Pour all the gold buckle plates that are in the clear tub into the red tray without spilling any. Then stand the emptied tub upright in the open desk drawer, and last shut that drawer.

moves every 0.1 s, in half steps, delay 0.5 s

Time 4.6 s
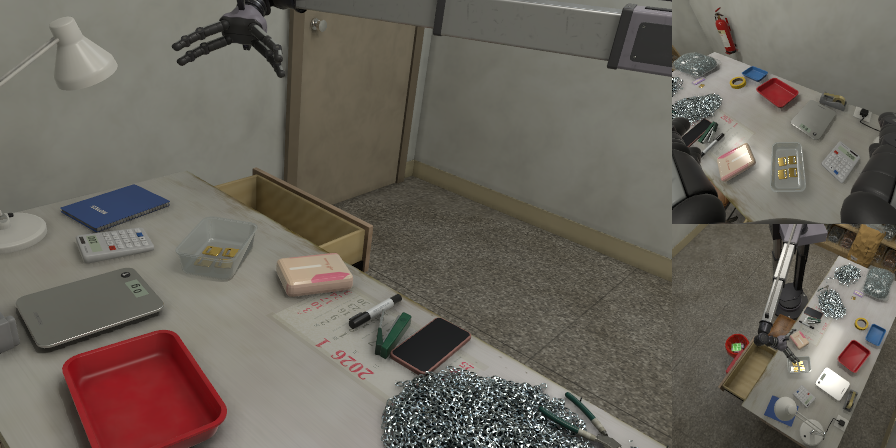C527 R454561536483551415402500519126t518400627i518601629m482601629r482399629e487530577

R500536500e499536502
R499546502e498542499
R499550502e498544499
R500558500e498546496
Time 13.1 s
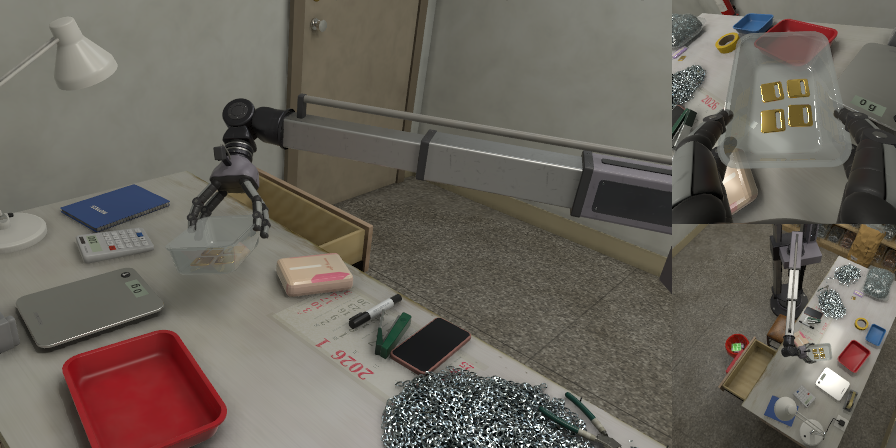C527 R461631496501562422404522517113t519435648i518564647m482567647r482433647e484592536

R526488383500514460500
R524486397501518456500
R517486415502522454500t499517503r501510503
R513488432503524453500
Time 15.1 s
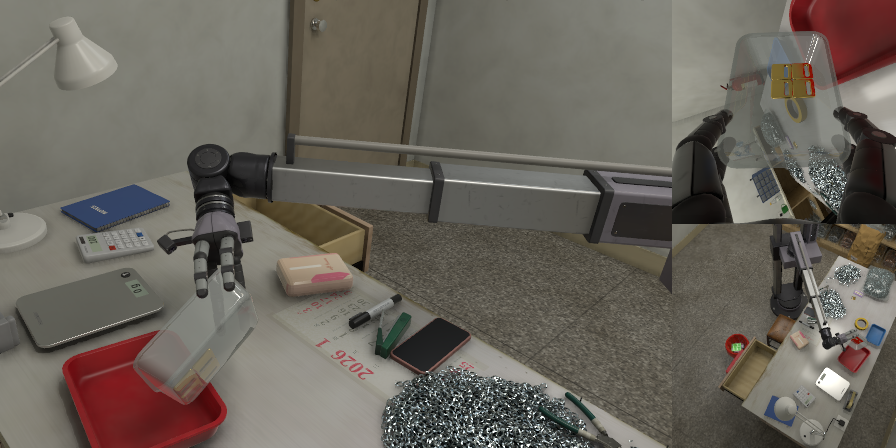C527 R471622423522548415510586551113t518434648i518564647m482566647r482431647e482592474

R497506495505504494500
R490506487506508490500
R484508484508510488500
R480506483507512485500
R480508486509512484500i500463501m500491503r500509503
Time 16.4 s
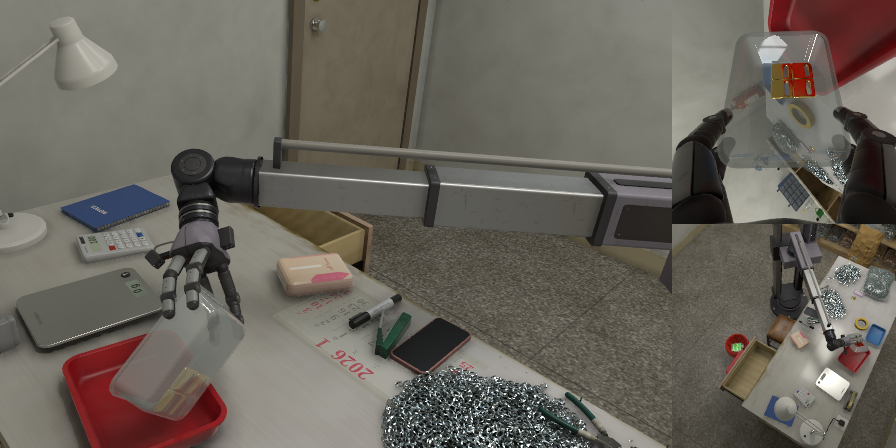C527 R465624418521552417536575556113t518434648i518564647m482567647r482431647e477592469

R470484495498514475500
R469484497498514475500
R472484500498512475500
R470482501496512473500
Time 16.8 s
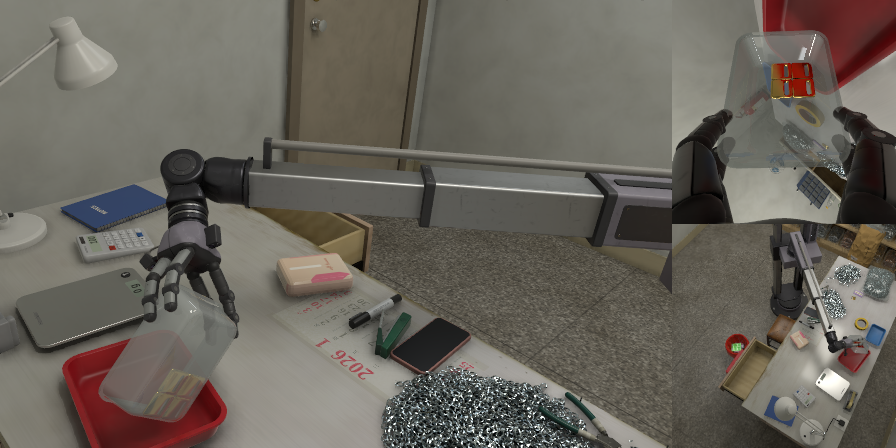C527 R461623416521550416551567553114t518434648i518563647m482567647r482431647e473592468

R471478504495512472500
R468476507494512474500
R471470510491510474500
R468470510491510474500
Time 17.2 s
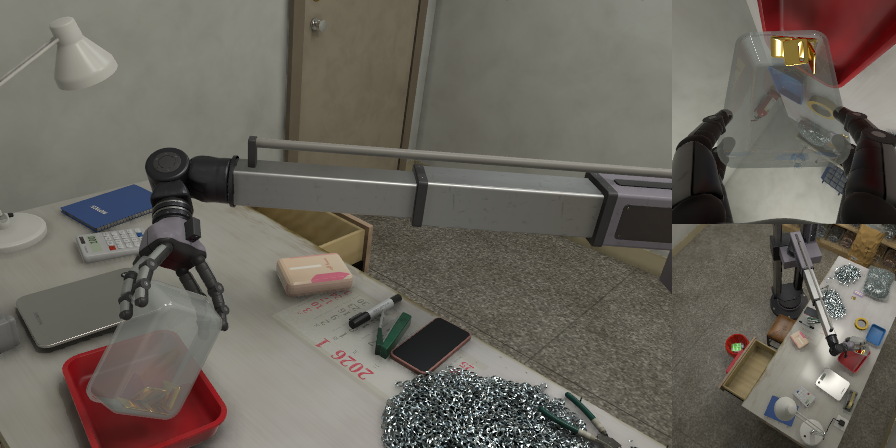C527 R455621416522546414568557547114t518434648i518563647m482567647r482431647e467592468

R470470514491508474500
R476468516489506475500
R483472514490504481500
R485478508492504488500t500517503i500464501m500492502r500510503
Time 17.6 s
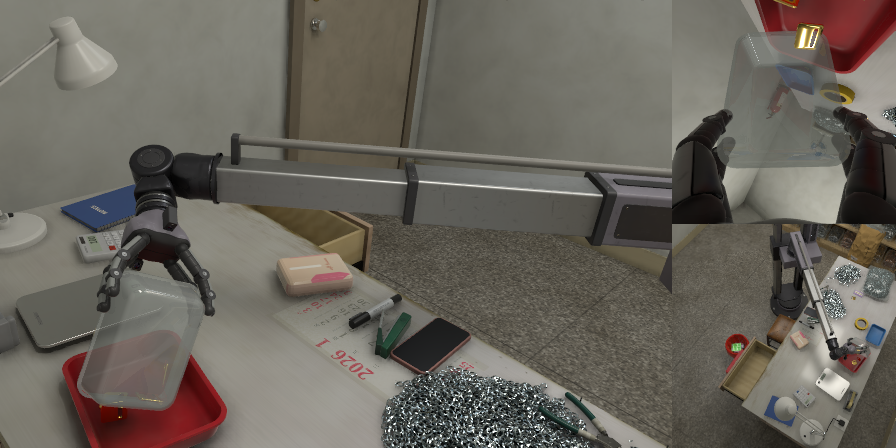C527 R448616416523538410582542539114t518434648i518563647m482567647r482431647e459592471

R492486504494502495500
R500494503497500497500
hold
R501498498
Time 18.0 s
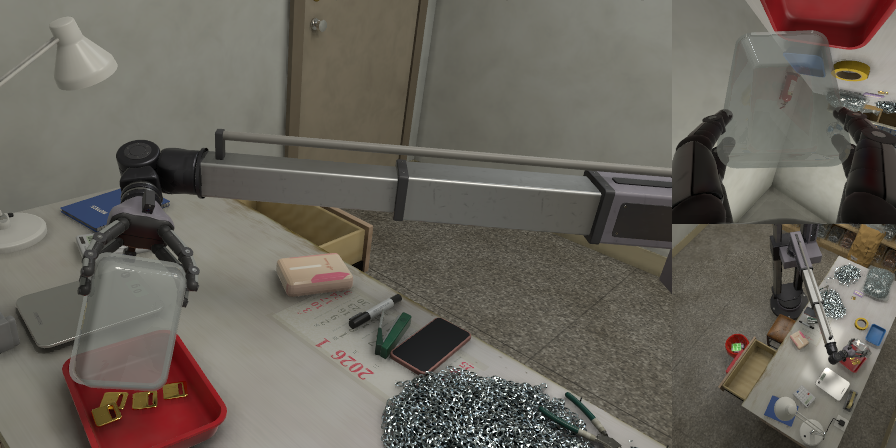C527 R443610419524528407590529532114t518434648i518563647m482567647r482431647e454592475

R501498498499500502500
R507502504499500507500
R518502510497500516500
R531500519495502525500
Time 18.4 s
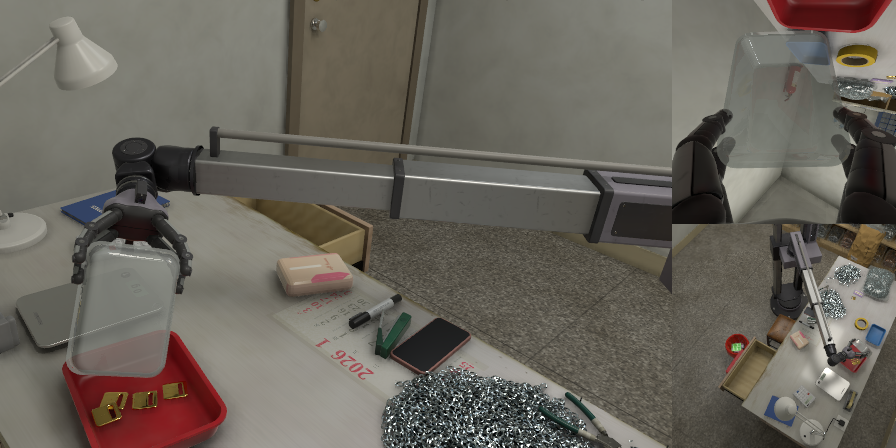C527 R442607420524523406592525530114t519434648i518563647m482566647r482431647e452592477

R541500526494506532500
R549506539496512541500
R559508542498514546500
R568506547500516547500
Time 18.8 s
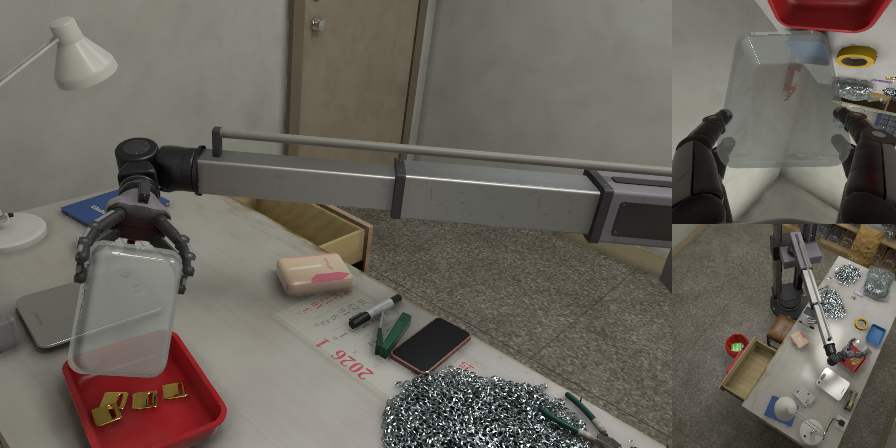C527 R443607420523524406591528530114t519434648i518563647m482566647r482431647e453592477

R570504551501518545500
R563504556504520545500
R562504563506522542500
R559504566509522539500
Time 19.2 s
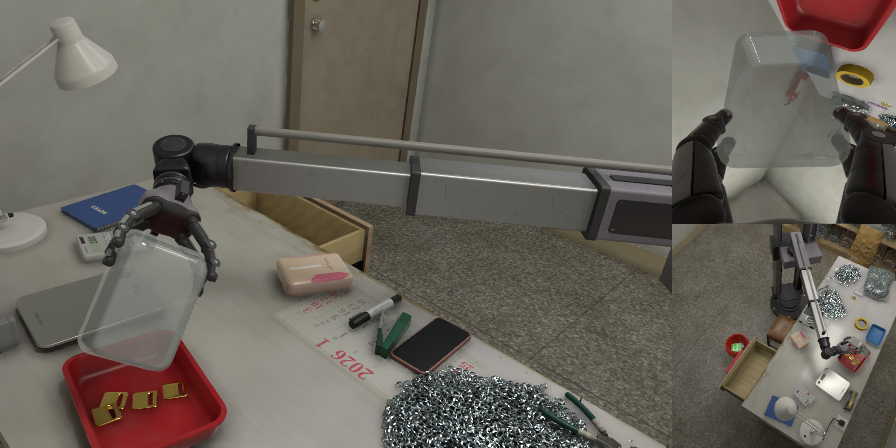C527 R451608427512525404582552523114t519434648i518563647m482566647r482431647e466592483

R557508575513524540500
R552506578516526540500
R547508584520528541500
R542510590526532540500
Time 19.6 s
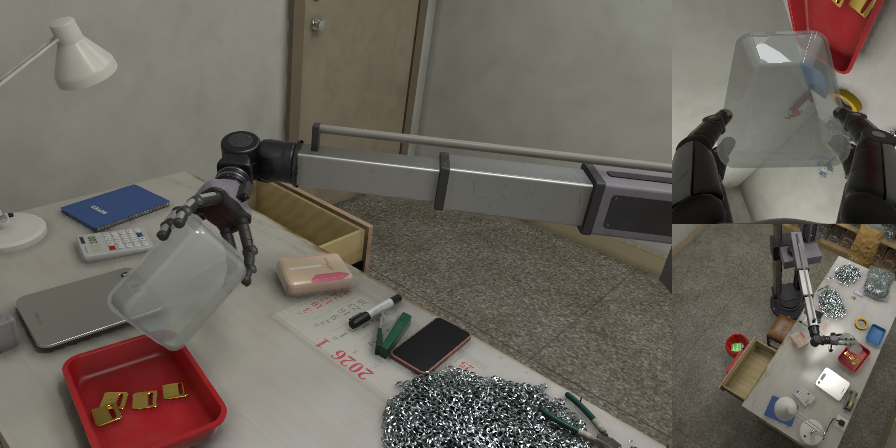C527 R464608438490526404563576514114t519434648i518563647m482566647r482431647e492592492

R541512597532534540500
R536512606537536539500
R526514611543538536500
R509514620547540532500t500518503m500494502
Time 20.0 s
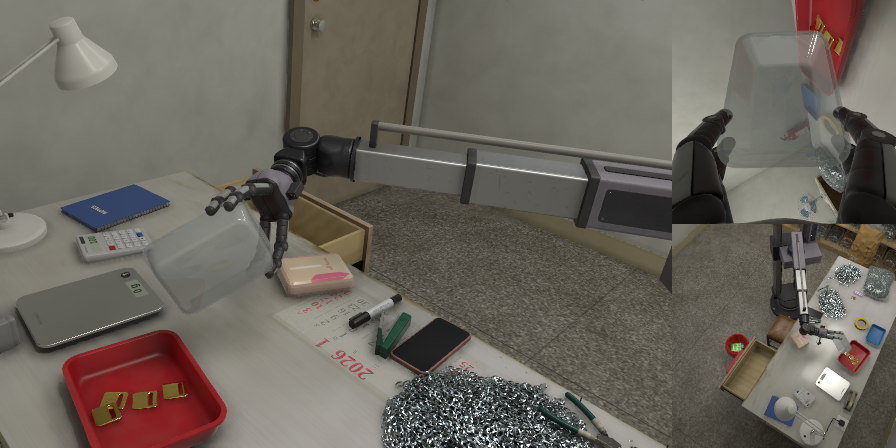C527 R476610456462529412538591514114t519434648i518563647m482566647r482431647e524592504

R501512613546536526500
R496506570530522515500
R499502523
hold
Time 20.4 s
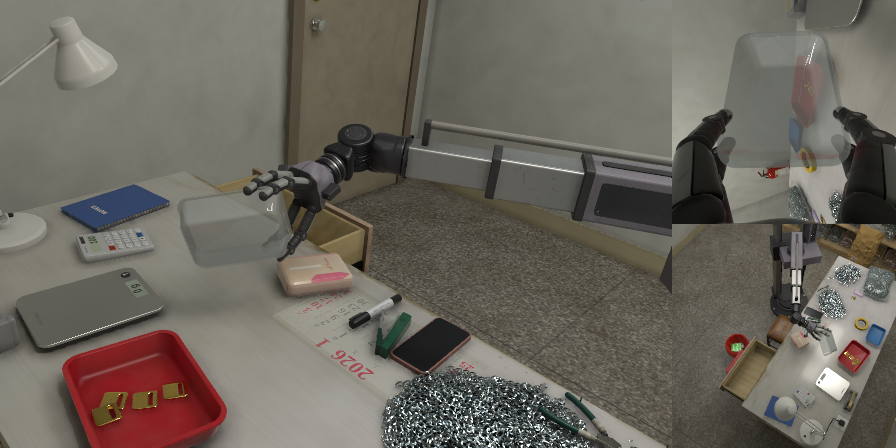C527 R482612475436533430519594527114t519434648i518563647m482566647r482431647e542592510

R497498500500502500500
hold
hold
R499510560519514503500
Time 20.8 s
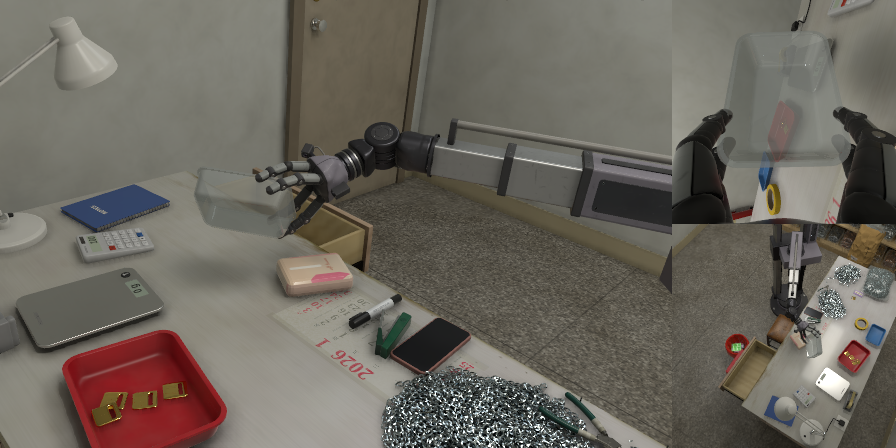C527 R482614495419536454511587548114t519434648i518563647m482567647r482431647e555592515

R501518616537526505500
R498520642546530505500
R490520638544530501500
R486522635544528495500
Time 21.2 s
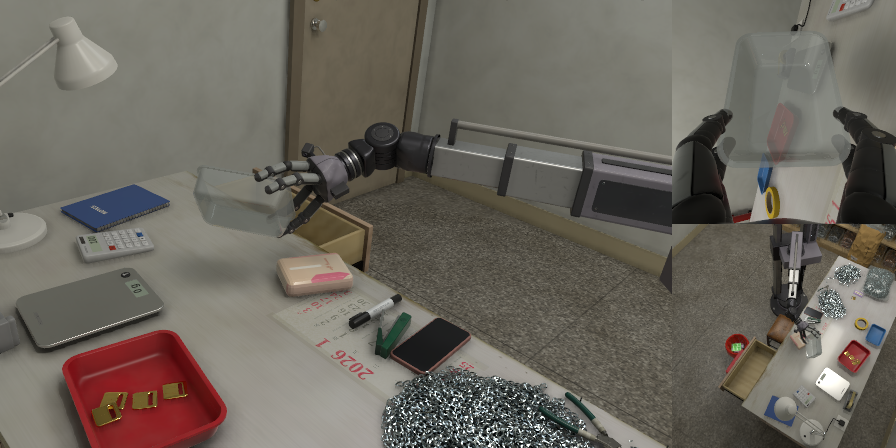C527 R482614495418536455512587548114t519434648i518563647m482567647r482431647e555592514

R485520629541526492500
R488518616535522490500
R492512572519514493500
hold
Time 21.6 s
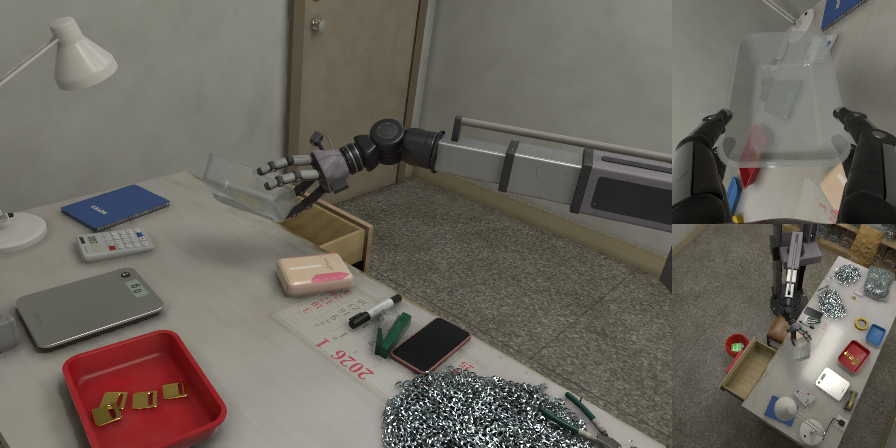C527 R481618518412542479519573565114t519434648i518563647m482567647r482431647e558592520

R500500500
hold
hold
R491502523510504498500
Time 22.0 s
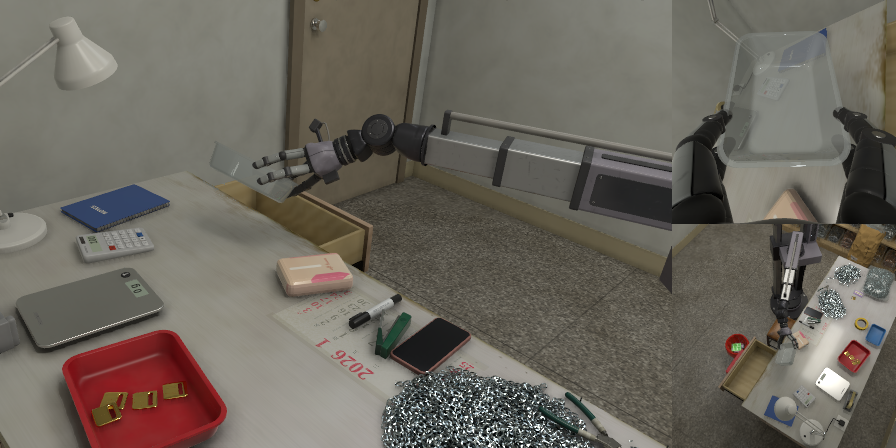C527 R478622543413548505534553578114t519434648i518563647m482567647r482431647e555592529

R483508554519510493500
R483516591524516487500
R489520612525518482500
R493524623524518478500
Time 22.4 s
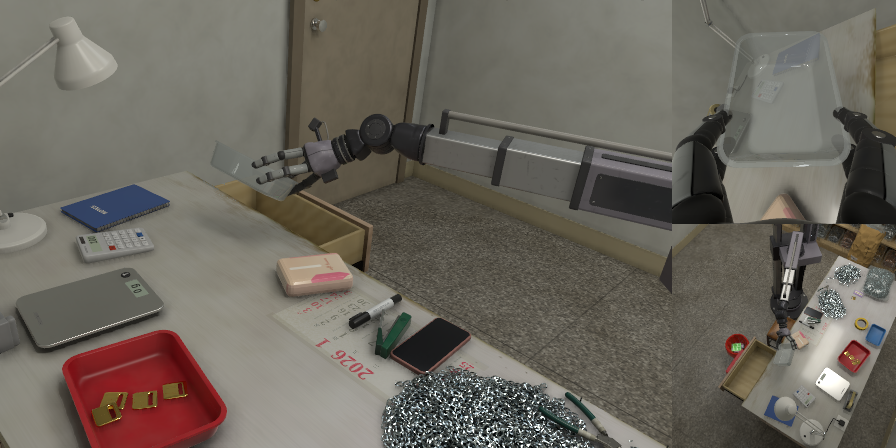C527 R478622544413549506535553578114t519434648i518563647m482567647r482431647e554592530

R492528627522518474500
R491528628518518473500
R490526630515518473500
R488526626512516473500
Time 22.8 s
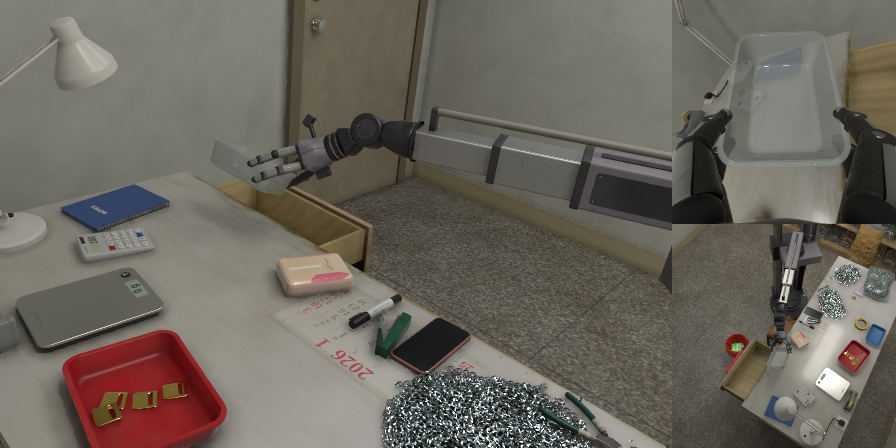C527 R475625558417553520544539581114t519434648i518563647m482567647r482431647e550592534

R492528624508516472500
R493522601504512477500
R491516584501510483500
R494512563500508487500
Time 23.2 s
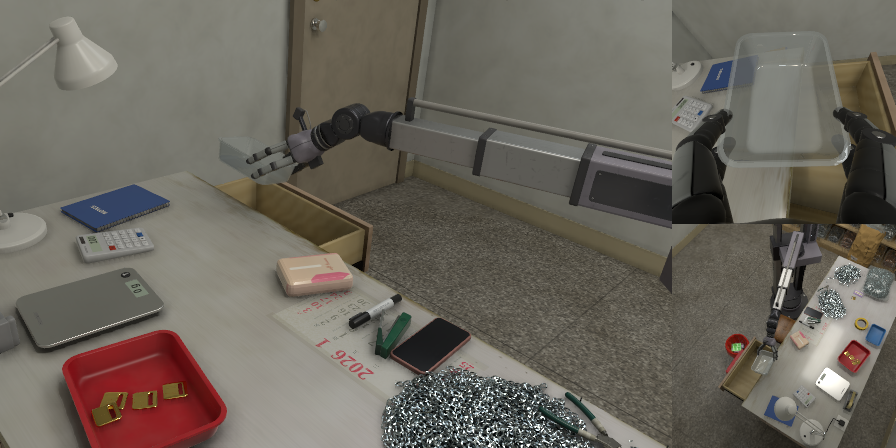C527 R474630585431562537559519579114t519434648i518563647m482567647r482431647e540592548

R498508546501506490500
R500504521500502494500t499518503m501494501r501510503
R500502506
hold
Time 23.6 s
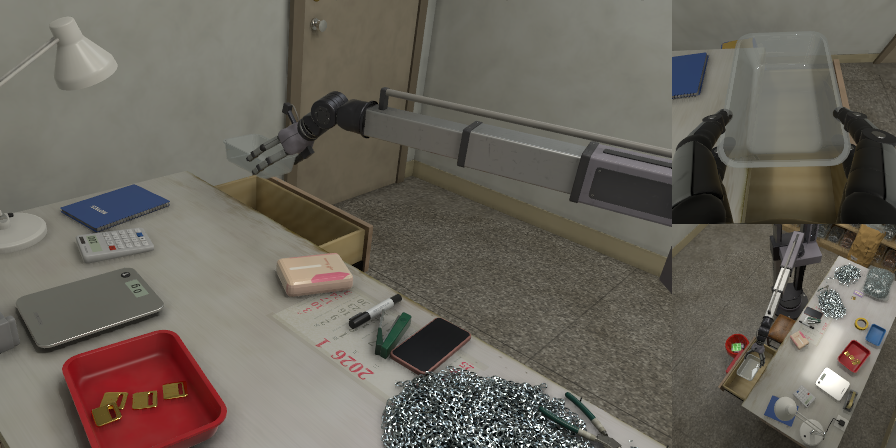C527 R472636609447571546568504573114t519434648i518563647m482567647r482431647e527592566

hold
hold
hold
R500502500
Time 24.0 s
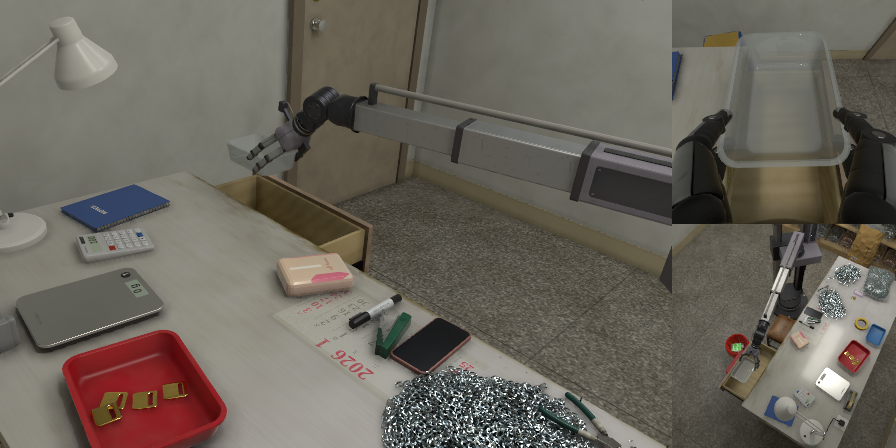C527 R472638617452574548570500571114t518434648i518563647m482566647r482431647e522592574

R500508500e500508500
R500518500e500520500
R500530500e500530500
R500542500e499540502
R500550500e499546502
R500556500e496546505
R500560500e495546506
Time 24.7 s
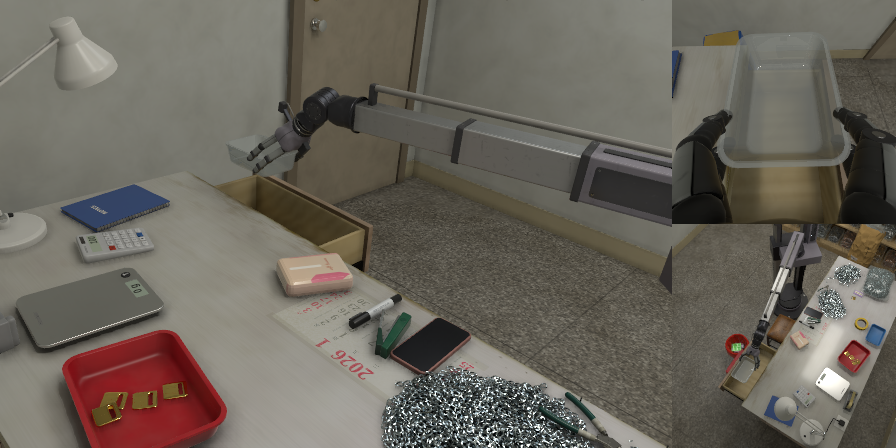C527 R472638617452574548570500571114t518434648i518563647m482566647r482431647e522593574

R500556500e497546503
R500554500e499546502
R500552500e500546500
R500552500e500546500
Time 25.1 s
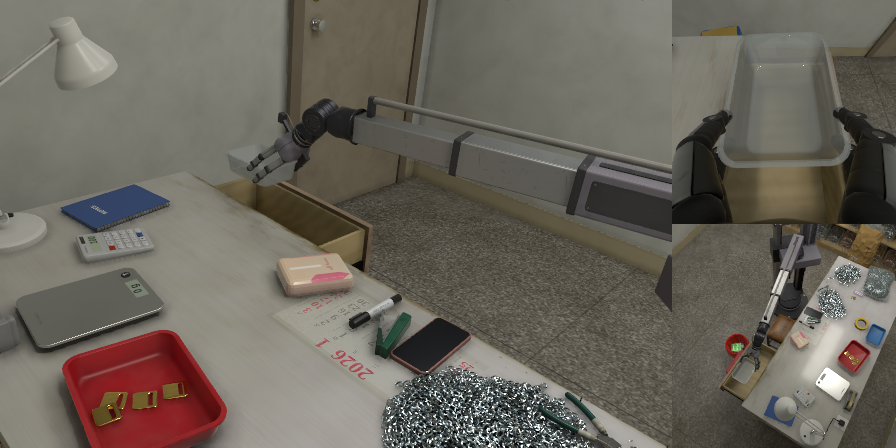C527 R472646617452574548570500571114t518434648i518563647m482566647r482431647e522601574

R500556500e499546502
R500554500e499546502
R500554500e500546500
R500552500e501546498
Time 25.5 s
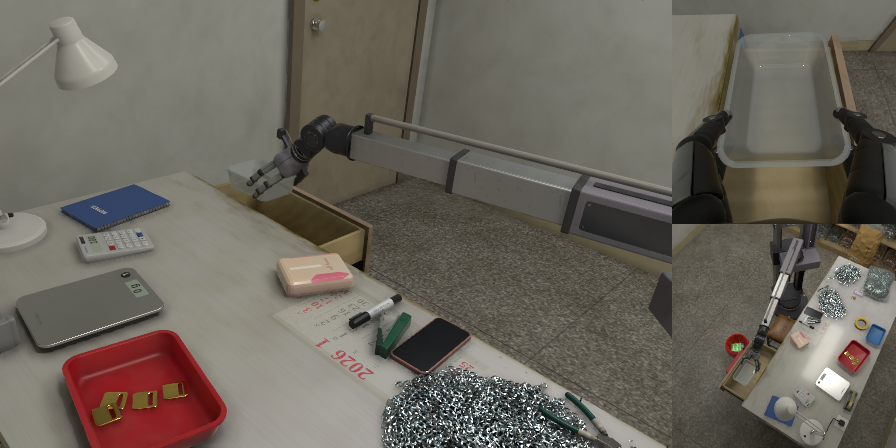C527 R472657617453575547570500571114t518434648i518563647m482566647r482431647e522611575

R500554500e500546500
R500552500e500546500
R501552498e501546498
R500552500e500546500
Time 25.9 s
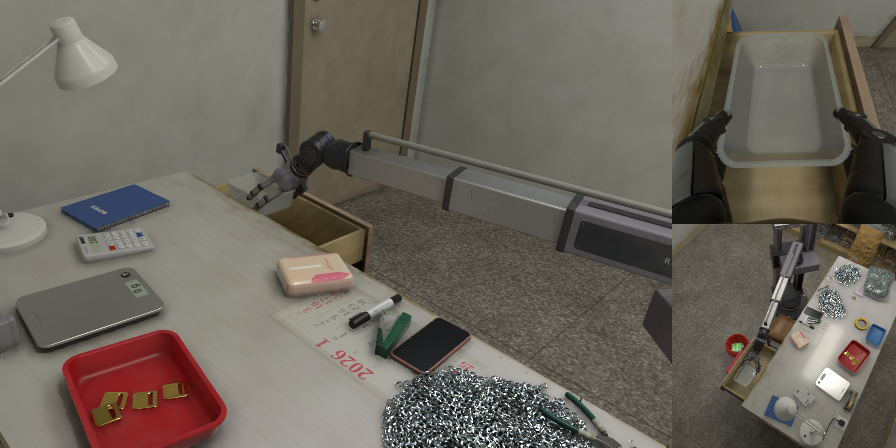C527 R472667617453575547570500571114t518434648i518563647m482566647r482431647e521621575

R500552500e499546502
R500554500e499546502
R500552500e500546500
R500544500e503546497
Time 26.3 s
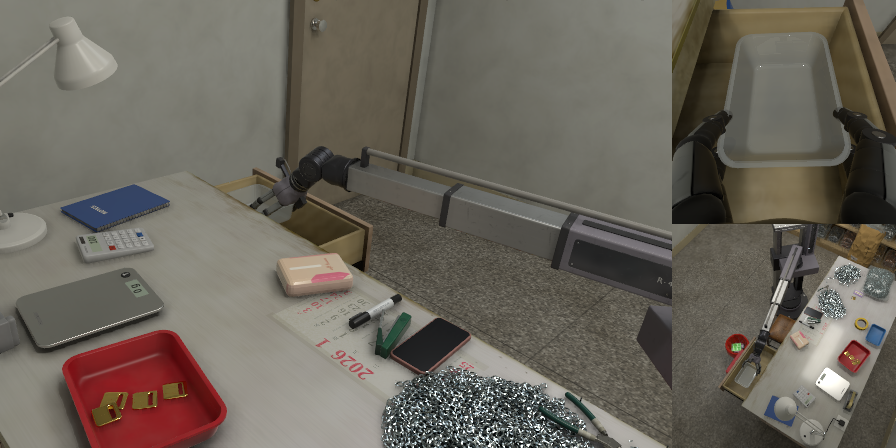C527 R472677617453575547570500571114t518434648i518563647m482566647r482431647e521631575

R500534500e505540497
R501520498e503522497
R500506500
hold
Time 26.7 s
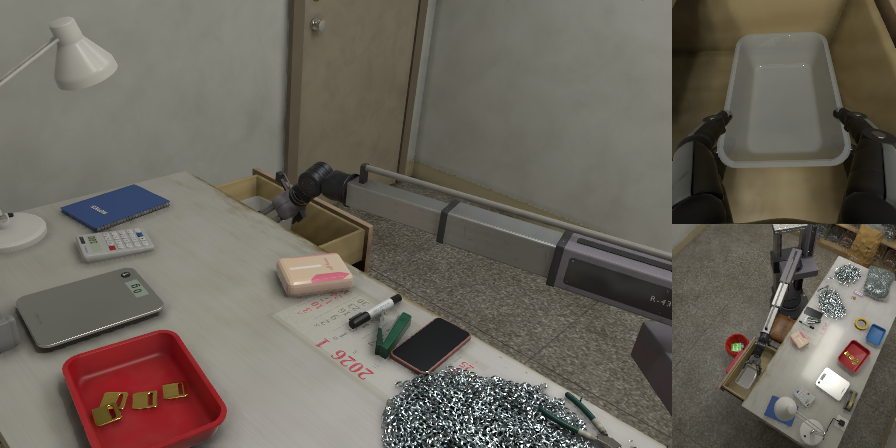C527 R472688617453575547570500571114t518434648i518563647m482566647r482431647e522643575

hold
hold
Rt500513502i500474502m500497501r500507502
Rt500504501i500493502m500499501r500502501
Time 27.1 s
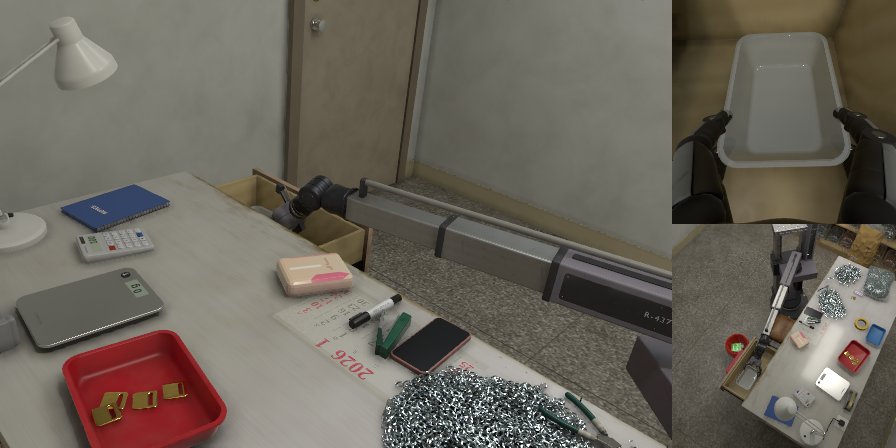C527 R472694617452574548570500571114t518434648i518563647m482566647r482431647e522649574

R503502497498500499500t500499500i500501500m500501500r500499500
R503500497500500500500t500499500i500501500m500501500r500499500
R504494495503500503500t500498500i500501500m500501500r500499500
R504486498508500506500t500498501i500501501m500502501r500498501
R505474494512500513500t500494500i500508500m500506500r500494499
R502458494519500521500t500489496i500514496m500513496r500488494
R506442492525500526500t500488494i500513495m500513494r500488493
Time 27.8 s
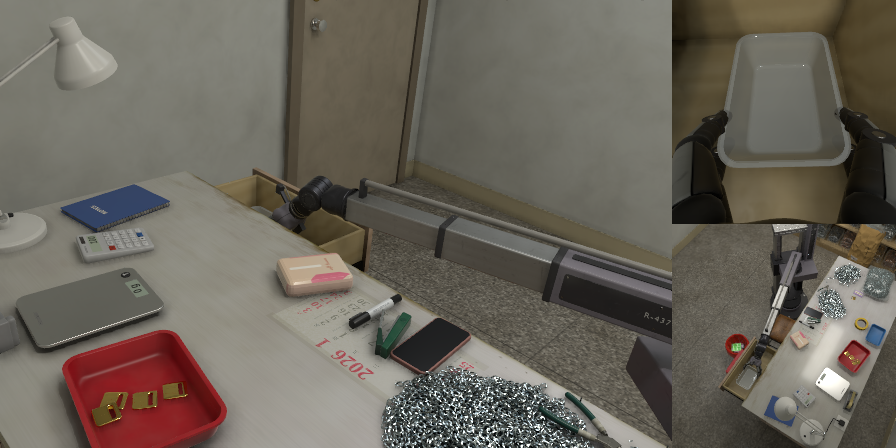C527 R472694617452574548570500571117t518433648i518565647m482567647r482430647e522649574

R507434495528500529500m500508496r500493496
R504422498531500531500m500503498r500499499
R499416507533500533500t500499499r500502501
R498418527532500530500
